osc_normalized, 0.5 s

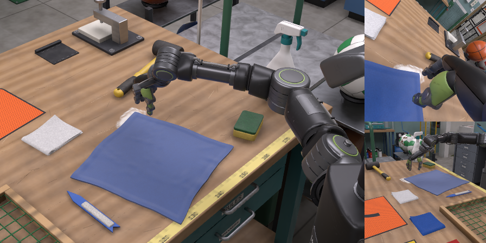R 454 -600 81, -1 1 -100, 45 -89 -1, 48, tips 16 17 113, 25 79 114, 6 84 114, -11 84 111, -29 83 97. Camera 426 651 977, -5 -79 -61, -100 5 2

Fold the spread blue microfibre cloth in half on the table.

[0.097, -0.112, -0.177, -0.006, -0.011, -0.291, -0.17, 0.000, 0.000, 0.000, 0.000, 0.000, 0.000, 0.000, 0.000, 0.000, 0.000, 0.000, 0.000, 0.000, 0.000, 0.000]
